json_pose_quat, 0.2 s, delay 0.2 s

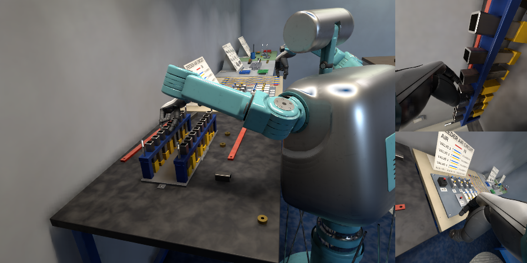R 519 -304 221, -1 0 -100, 94 -34 -1, 28, tips 15 17 124, 15 76 126, 6 44 74. L 551 361 118, -38 52 -77, -80 -60 -2, 11, tips 15 -30 124, 15 -66 125, 6 -45 63. Base. Camera -323 773 502, 78 -50 -39, -57 -82 -8
{"right": {"position": [0.519, -0.304, 0.221], "rotation": [0.003, -0.819, -0.574, 0.002], "gripper": 0.028, "thumb": [0.015, 0.017, 0.124], "index": [0.015, 0.076, 0.126], "middle": [0.006, 0.044, 0.074]}, "left": {"position": [0.551, 0.361, 0.118], "rotation": [0.160, -0.843, 0.415, 0.303], "gripper": 0.011, "thumb": [0.015, -0.030, 0.124], "index": [0.015, -0.066, 0.125], "middle": [0.006, -0.045, 0.063]}, "base": [0.000, 0.000, 0.000]}

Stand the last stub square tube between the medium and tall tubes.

{"left": {"position": [0.552, 0.361, 0.116], "gripper": 0.019, "thumb": [0.016, -0.021, 0.124], "index": [0.015, -0.072, 0.125], "middle": [0.006, -0.045, 0.065]}}
